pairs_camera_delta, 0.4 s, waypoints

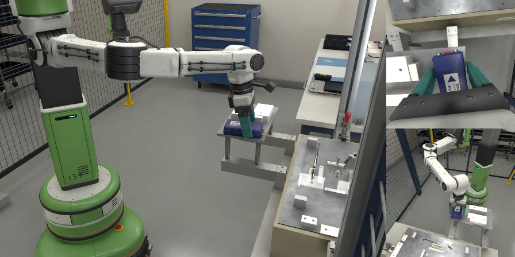R 177 -3 1076, 22 89 39, -28 44 -85, 74. Camera 515, -2 -89 -46

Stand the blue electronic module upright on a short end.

position x=+0 y=-3 z=-2 grip=-18
